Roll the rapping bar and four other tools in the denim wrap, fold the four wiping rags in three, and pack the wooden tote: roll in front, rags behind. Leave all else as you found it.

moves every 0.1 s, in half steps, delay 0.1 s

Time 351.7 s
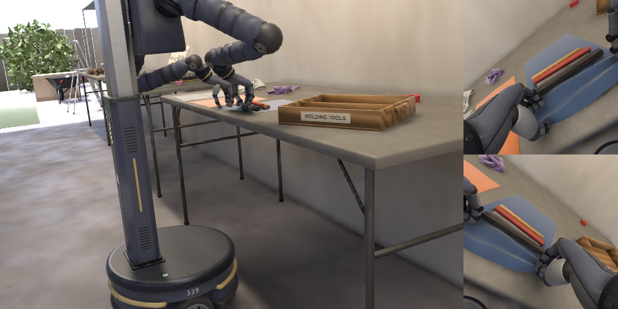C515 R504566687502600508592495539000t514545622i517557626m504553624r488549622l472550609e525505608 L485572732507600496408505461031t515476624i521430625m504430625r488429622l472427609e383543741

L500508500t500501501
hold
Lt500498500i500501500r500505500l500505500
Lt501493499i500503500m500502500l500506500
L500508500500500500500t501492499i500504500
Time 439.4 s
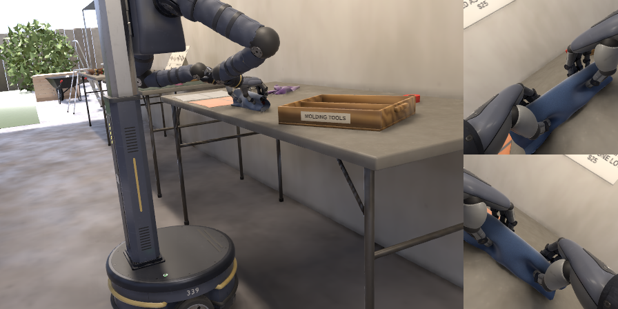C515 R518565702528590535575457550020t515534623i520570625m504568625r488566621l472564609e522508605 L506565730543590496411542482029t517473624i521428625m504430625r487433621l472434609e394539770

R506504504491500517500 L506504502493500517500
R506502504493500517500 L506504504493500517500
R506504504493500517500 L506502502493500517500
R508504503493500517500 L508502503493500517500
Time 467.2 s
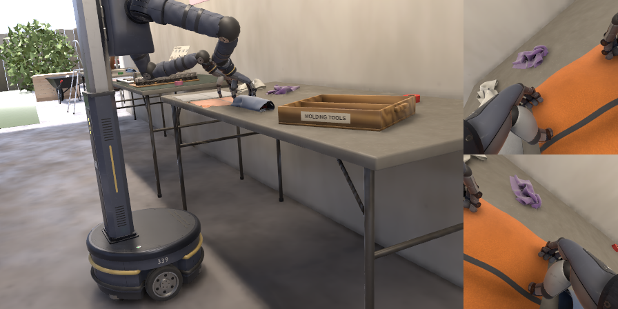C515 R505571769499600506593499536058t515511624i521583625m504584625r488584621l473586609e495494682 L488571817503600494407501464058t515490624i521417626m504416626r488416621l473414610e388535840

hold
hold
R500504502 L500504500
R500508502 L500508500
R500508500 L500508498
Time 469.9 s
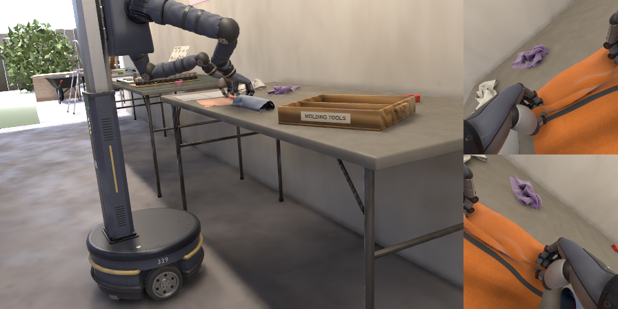C515 R506572769501600507593497536003t516543620i521559623m504563623r488562622l472564609e494496682 L488572816505600495407503465004t517457620i521440623m505437623r488437621l472435610e387535839

Rt500503500m500498501r500498500 Li500503500m500502501r500502500
R498508498t500503499i499497500r500498500l500498500 Lt500497499l500502500
Rt500504499i499496499m500498501r500498500l500498500 Lt500496499i500504500m500502501r500501500
Rt500505499i500495499r500498500l500498500 L500510500500500500500i500504499m500502500r500502500l500502500
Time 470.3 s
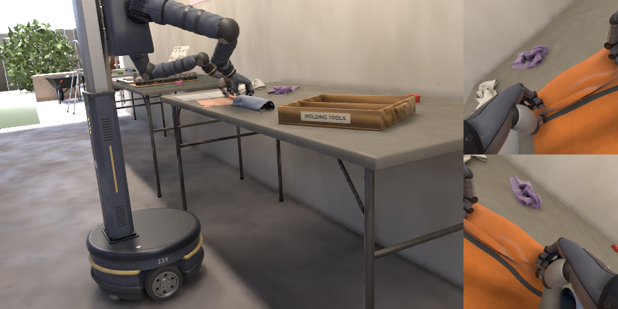C515 R506572769501600507593497536000t516544621i521558624m505560623r488559621l472561609e494496682 L488572816505600495407503465002t517457621i521441624m505439623r488440621l472439610e387535839

Rm500498501r500498500l500498500 Lt500495498m500502500
Rt500506498l500498500 L498510500t500494498i500505499m500502500r500502500l500502500
R500510498500500500500i500494498m500498500r500498500l500498500 L498508502
Rt500507498m500497500
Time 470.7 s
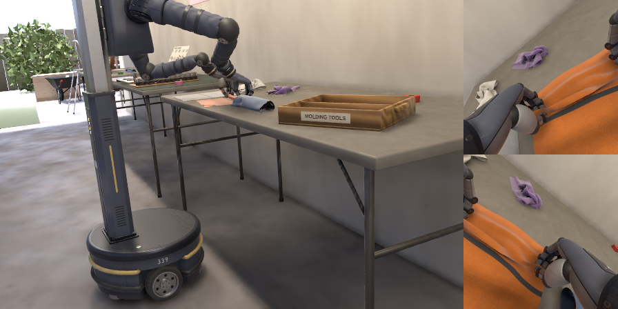C515 R506572769501600507593497536000t516544621i521558624m505558623r488557621l472558609e494496682 L488572816506600495407504465001t517457621i521442624m505440623r488442621l472441610e387536839

R498508498 Lt500493498m500503500r500501500
Rr500499500l500499500 L498510500r500501500l500501500
Rt500507497i499493498r500499500 Li499505498
Ri499492498l500499500 Lt500492497i499506498m500503500r500502500
Rt500507497r500499500
Rm500498500 Ll500501500
R500506498t500508497m500497500r500499500l501499500 L498508502
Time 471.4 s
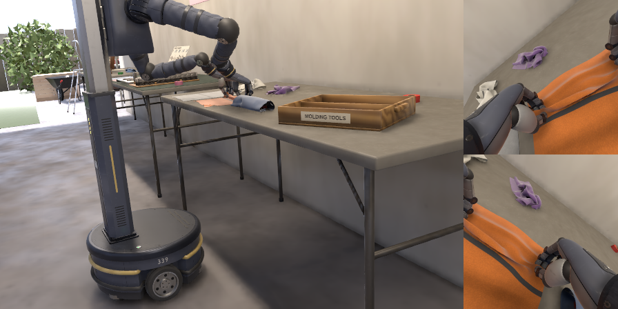C515 R506572769501600508593496536000t516544622i521558625m504557624r488554621l472556609e494496682 L488572816506600495407504465000t517457622i520442624m505442624r488445621l472443610e387536839

R498502498 L496504502m500503500
R496494496i500492497r500499500 L496496502i500507498
R494486496500500500500t500509497l500499500 L494488502500500500500
R490478497500500498500r500499500 L492480501t500491497m500503499l500501500
R486476495502502496500i499492497m500498499 L488478501502500498500i500507498m500503499r500501500
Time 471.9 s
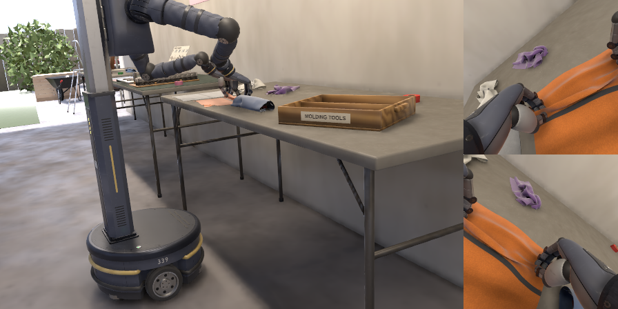C515 R505571769501600507593497536000t516544622i521557625m504555624r488553621l473555609e494495681 L487571817505600495406503465000t517457622i521442625m505443624r488445621l472443610e387535840

R480476495502500494500i499491497r500499500l500499500 L484478499502498496500
R475478494502500494500t501509496 L480478497502498494500t500490496i500508497
R473478492504500494500m500497499 L478478496502500494500m500503499r500501500l500501500
R471480492504500494500 L475478494503500492500
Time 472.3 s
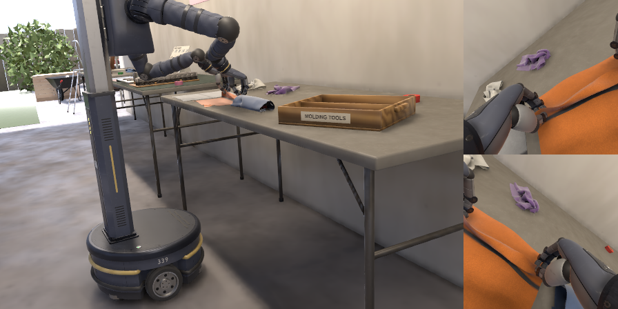C515 R501565768505600508593492536000t516545622i521557625m504556624r488552621l472554609e494495679 L484566816509600496407506464000t517457622i521442625m504443624r488446621l472444610e384535841

R469482490503500492500e500500496 L471480494503500492500
R463484491503500490500 L468484494503500490500
R461486491503500488500 L466486494505500490500
R461490491503500490500 L465488492505500490500
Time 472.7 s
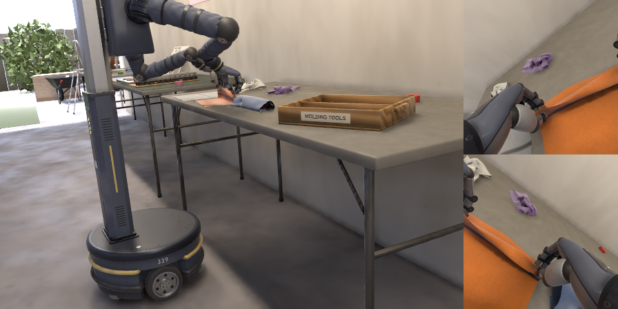C515 R495561766511599511593486535000t516544622i521557625m504555625r488552621l472554609e494495678 L479562815515599498408513464000t517457622i521442625m504443625r488447621l472445610e377536842

R469492492503500492500 L473492494503500490500
R480496495502500494500 L484496497502500494500
R488500499 L492498501
hold
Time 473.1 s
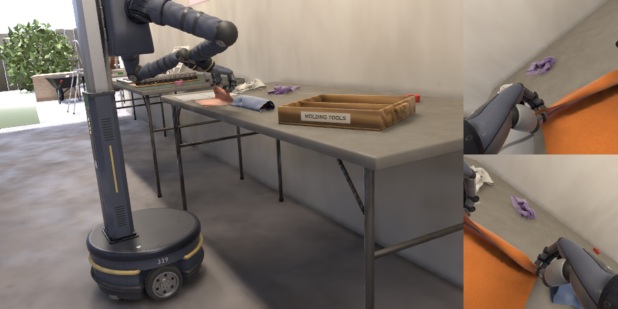C515 R488559764518598513591479535000t516544622i521557625m504555625r488552621l472554609e492499679 L473560814522598501409521465000t517457622i521442625m504443625r488447621l472445610e370537842

R500500500
hold
hold
hold
hold
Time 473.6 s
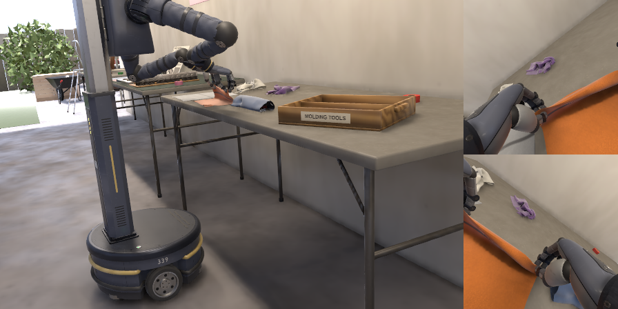C515 R488559764518598513591479535000t516544622i521557625m504555625r488552621l472554609e492499679 L473560814522598501409521465000t517457622i521442625m504443625r488447621l472445610e370536842

R494502498502500498500 L494500498502500496500
R486504495502500496500 L486502495502500494500
R471504490503500492500e494514506 L473504492503500492500
R461506489505500490500 L463506489505500490500
R455510487505500488500 L457508487505500488500
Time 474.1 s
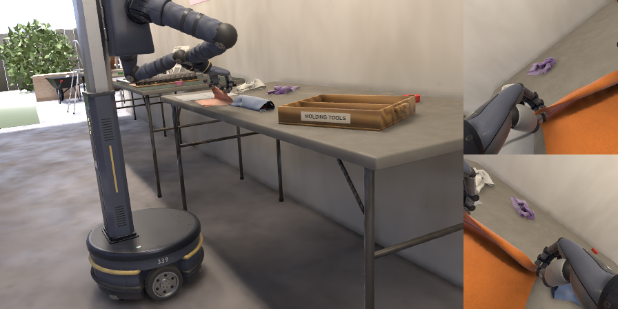C515 R485560763521597515591475534000t516544622i521557625m504555625r488552621l472554609e492501679 L470560814525597502410525465000t517457622i521442625m504443625r488447621l472445610e365537842

R453512485503500488500 L457510487505500486500e442496498
R455512487505500488500 L459512485505500486500
R459514489505500488500 L461514485505500488500
R459518489505500490500 L463518487503500490500
